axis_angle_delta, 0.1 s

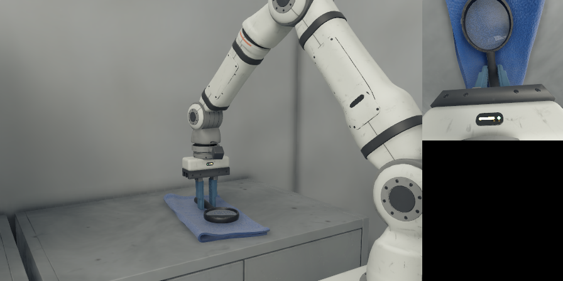R 581 85 27, -1 0 -100, 10 99 0, 21. Camera -329 601 337, 86 -50 -14, -50 -86 -1

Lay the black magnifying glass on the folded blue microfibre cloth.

position: 0.0 0.0 -0.4; rotation: 0.19 -0.05 -0.98 0.2; gripper: 1.3
